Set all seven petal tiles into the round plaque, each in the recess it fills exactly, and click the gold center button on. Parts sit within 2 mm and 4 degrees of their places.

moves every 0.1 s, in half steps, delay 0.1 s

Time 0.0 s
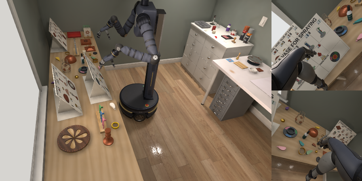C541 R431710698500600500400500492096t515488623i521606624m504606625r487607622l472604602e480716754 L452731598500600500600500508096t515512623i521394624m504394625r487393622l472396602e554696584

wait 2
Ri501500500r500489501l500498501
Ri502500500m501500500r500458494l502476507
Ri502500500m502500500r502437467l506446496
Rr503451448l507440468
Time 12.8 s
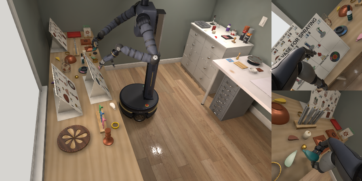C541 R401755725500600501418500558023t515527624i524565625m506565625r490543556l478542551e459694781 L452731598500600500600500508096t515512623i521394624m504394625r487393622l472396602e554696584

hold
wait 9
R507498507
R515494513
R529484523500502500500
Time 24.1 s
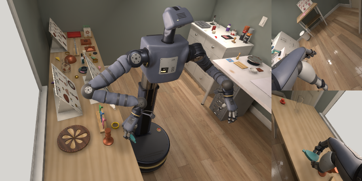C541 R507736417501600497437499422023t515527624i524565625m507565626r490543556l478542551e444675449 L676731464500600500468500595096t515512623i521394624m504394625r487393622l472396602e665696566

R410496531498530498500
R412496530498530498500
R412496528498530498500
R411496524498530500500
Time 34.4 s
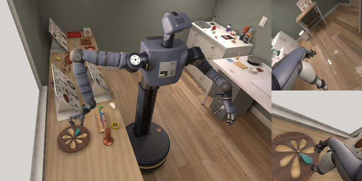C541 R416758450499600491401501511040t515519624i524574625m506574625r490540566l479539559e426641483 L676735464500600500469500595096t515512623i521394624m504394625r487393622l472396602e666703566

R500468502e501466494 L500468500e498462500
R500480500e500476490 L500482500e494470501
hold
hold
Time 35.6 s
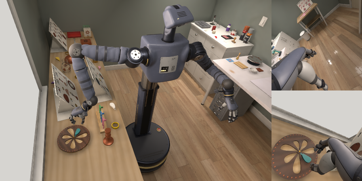C541 R421750448500600493400500502039t515519624i524574625m506574625r490540566l479539559e426632482 L676729464500600500468500595096t515512623i521394624m504394625r487393622l472396602e665694566

R558464466504468501500
R558464466504468501500
R556464466504466501500
R560466465504466501500
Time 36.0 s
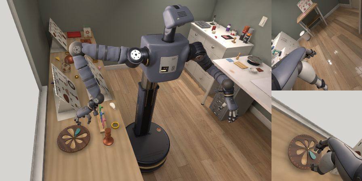C541 R433742441500600496402499479039t515519624i524574625m506574625r490540566l479539559e426630483 L676729464500600500468500595096t515512623i521394624m504394625r487393622l472396602e665694566

R566470466504468499500
R576476464504468499500
R582482463504470501500
R582490463502472500500
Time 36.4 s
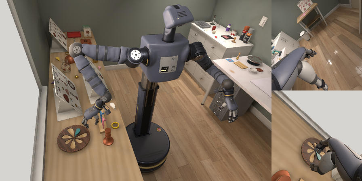C541 R449736433500600500411500455039t515519624i524574625m506574625r490540566l479539559e426631481 L676729464500600500468500595096t515512623i521394624m504394625r487393622l472396602e665694566

R580498461500474498500
R579504459500478500500
R581506459500480500500
R579506455500480500500
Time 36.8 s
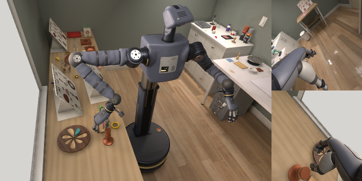C541 R467735425500600501420500439039t515519624i524574625m506574625r490540566l479539559e427639470 L676729464500600500468500595096t515512623i521394624m504394625r487393622l472396602e665694566

R576506454500480500500
R577510456500480498500
R577512458500478498500
R579510457498478500500
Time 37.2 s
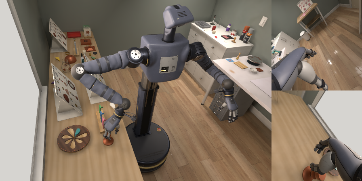C541 R484737415500600501431501428039t515519624i524574625m506574625r490540566l479539559e433650457 L676729464500600500468500595096t515512623i521394624m504394625r487393622l472396602e665694566

R581508457498480500500e544538438
R579510457500480500500
R575510458500480500500
R577510460500480500500
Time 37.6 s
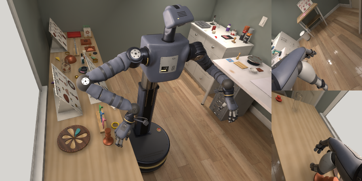C541 R501740405499600501443500418039t515519624i524574625m506574625r490540566l479539559e442659444 L676729464500600500468500595096t515512623i521394624m504394625r487393622l472396602e665694566

R580510461500480500500
R576508462500482498500e552520455
R570508463500482498500
R558506472498486500500
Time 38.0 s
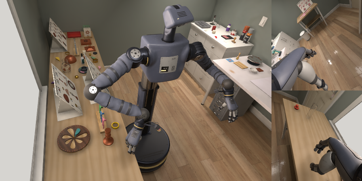C541 R518742397500600501456501410039t515519624i524574625m506574625r490540566l479539559e453665433 L676729464500600500468500595096t515512623i521394624m504394625r487393622l472396602e665694566

R545504479498490500500
R528504486500492498500
R517502492
R505500497500498500500
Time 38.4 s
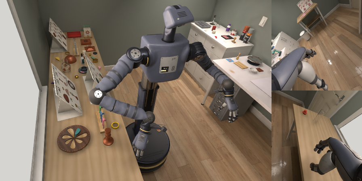C541 R527743392500600500463500407039t515519624i524574625m506574625r490540566l479539559e461668428 L676729464500600500468500595096t515512623i521394624m504394625r487393622l472396602e665694566

R502500498
hold
hold
hold
R500500502e494518511
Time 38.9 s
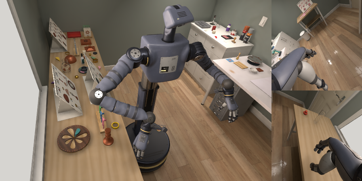C541 R528743392500600500463500407039t515519624i524574625m506574625r490540566l479539559e461668428 L676729464500600500468500595096t515512623i521394624m504394625r487393622l472396602e665694566

Re491540524
Re490548531
Re493550534
Re497550535
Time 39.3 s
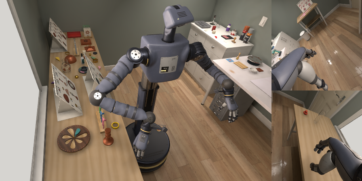C541 R528743392500600501463500407039t515519624i524574625m506574625r490540566l479539559e460675432 L676729464500600500468500595096t515512623i521394624m504394625r487393622l472396602e665694566

Re499550535
Re501552536
Re506554540
Re511554543
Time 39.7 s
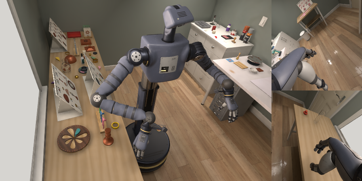C541 R528743392500600501464501407039t515519624i524574625m506574625r490540566l479539559e460686440 L676729464500600500468500595096t515512623i521394624m504394625r487393622l472396602e665694566

Re515554544
R500500500e519556545
Re526556548
Re531556551
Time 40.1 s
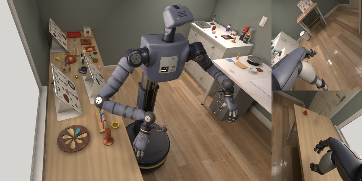C541 R527743392500600501463501407039t515519624i524574625m506574625r490540566l479539559e463698449 L676729464500600500468500595096t515512623i521394624m504394625r487393622l472396602e665694566

Re537554552
Re543554552
Re550552553
Re558548553
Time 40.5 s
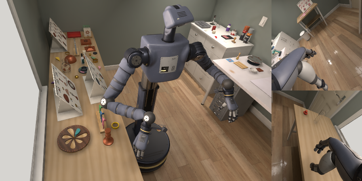C541 R527743392500600501463501407039t515519624i524574625m506574625r490540566l479539559e471710461 L676729464500600500468500595096t515512623i521394624m504394625r487393622l472396602e665694566

Re564544554
Re554532542
hold
hold
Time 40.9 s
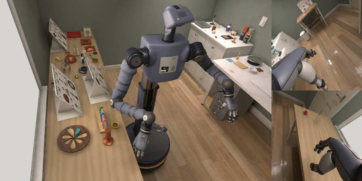C541 R528743392500600501463501407039t515519624i524574625m506574625r490540566l479539559e484719471 L676729464500600500468500595096t515512623i521394624m504394625r487393622l472396602e665694566

hold
hold
R500500500 B497500500
B493500500
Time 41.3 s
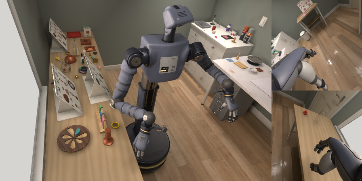C541 R527743392500600501463500407039t515519624i524574625m506574625r490540566l479539559e484719472 L676729464500600500469500595096t515512623i521394624m504394625r487393622l472396602e665694566

B488500500
B484500500
B480500499
B476500499
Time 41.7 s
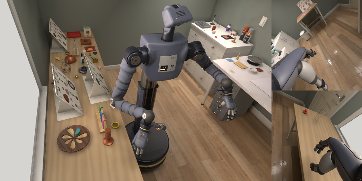C541 R526743396500600501463500407039t515519624i524574625m506574625r490540566l479539559e483719476 L675729469500600500468500595096t515512623i521394624m504394625r487393622l472396602e664694571

B471500499
B467500500
B463500500
B460500500
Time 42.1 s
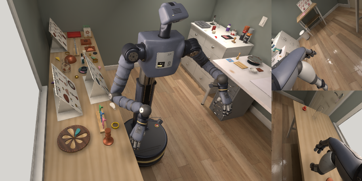C541 R522743408500600501463500407039t515519624i524574625m506574625r490540566l479539559e479719488 L671729480500600500469500595096t515512623i521394624m504394625r487393622l472396602e660694582

B456500499
B452500499
B449500499
B446500500
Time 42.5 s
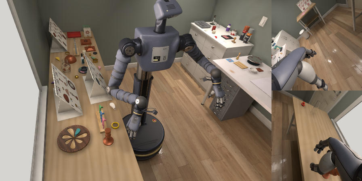C541 R516743426500600501463500407039t515519624i524574625m506574625r490540566l479539559e473719506 L665729498500600500469500595096t515512623i521394624m504394625r487393622l472396602e654694601

B443500500
B440500499
B438500499
B436500499
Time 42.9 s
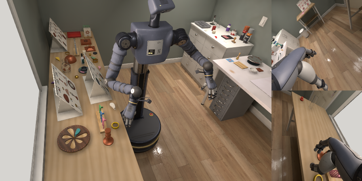C541 R508743450500600501463500407039t515519624i524574625m506574625r490540566l479539559e465719530 L657729522500600500469500595096t515512623i521394624m504394625r487393622l472396602e646694624

B433500499
B431500499
B430500500
B429500500
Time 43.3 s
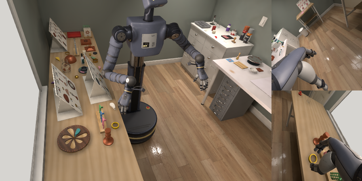C541 R498743478500600501463500407039t515519624i524574625m506574625r490540566l479539559e455719558 L647729549500600500469500595096t515512623i521394624m504394625r487393622l472396602e637694652

B427500499
B426500499
B426500499
B426500499
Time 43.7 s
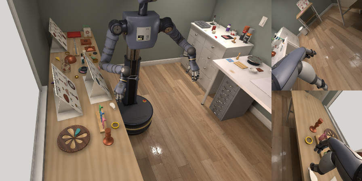C541 R488743509500600501463500407039t515519624i524574625m506574625r490540566l479539559e445719589 L637729580500600500469500595096t515512623i521394624m504394625r487393622l472396602e627694682

B426500499
B426500499
B426500499
B427500499
